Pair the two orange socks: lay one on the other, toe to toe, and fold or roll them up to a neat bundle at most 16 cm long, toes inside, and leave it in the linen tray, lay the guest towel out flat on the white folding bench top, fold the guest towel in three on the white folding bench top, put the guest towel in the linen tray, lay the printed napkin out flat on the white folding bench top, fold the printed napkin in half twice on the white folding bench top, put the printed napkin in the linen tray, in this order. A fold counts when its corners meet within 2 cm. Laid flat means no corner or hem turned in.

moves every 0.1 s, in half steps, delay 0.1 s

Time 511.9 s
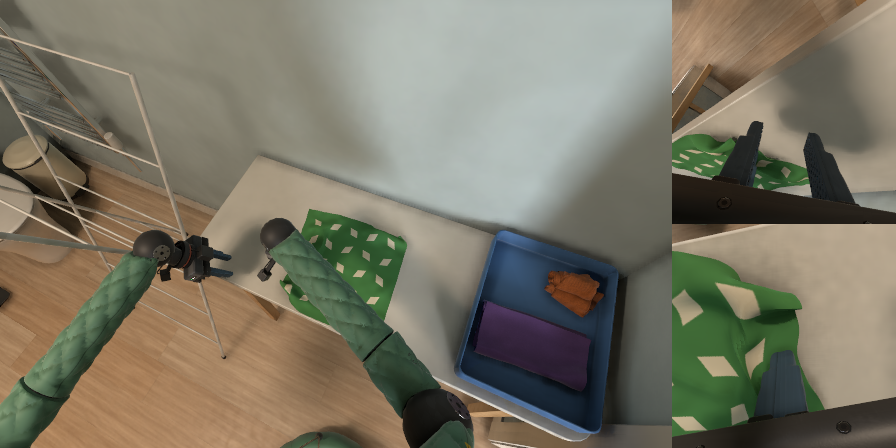C560 R451736348501600500408501539000e530676248 L406723346551585512477499597040e321678227

hold
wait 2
R503502497489500504500 L518498486502494493490
R504502499480500509500 L536500474504488488480
R504502499476500510500 L544504469506484485500e543534446
R504502499476500510500 L543504471506484485486
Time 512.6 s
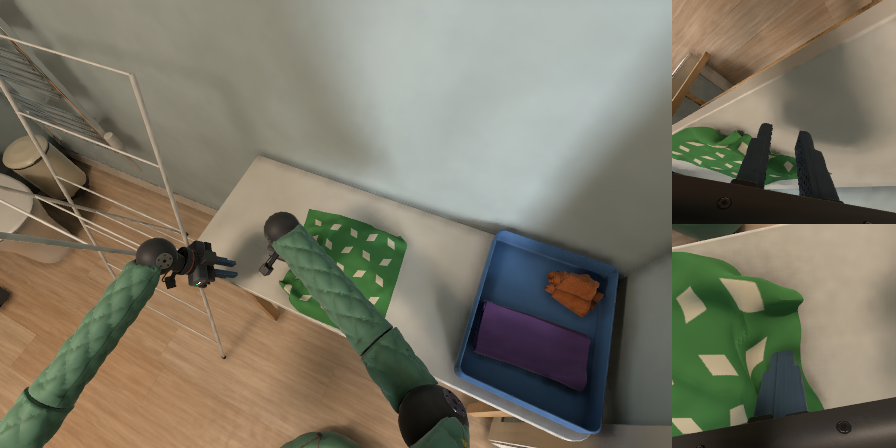C560 R451736348496599488408500538000e527674251 L412723343555581518470499595020e326682219

R504502499473500509500 L546504472505484484500
R503502497473500509500 L549502476508484485491
R502502493474500511500 L551504477506484485500e557532450
R501500491476500510500 L558506477506484485500
R501502491485500505500 L562506484506486487500
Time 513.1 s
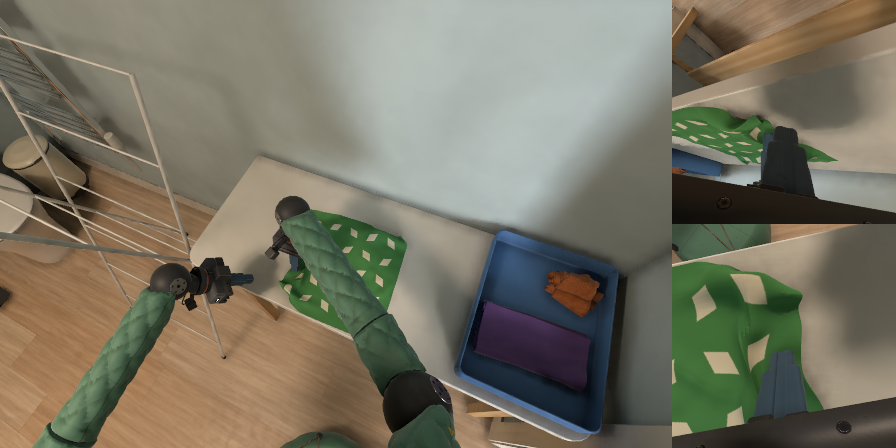C560 R451735348487593466408501538000e520670256 L425725336563572531456499590000e339690205

L568508490505490490500
L575506503504492492500e568532503
L575504511502492493500
L551500508
L518498503
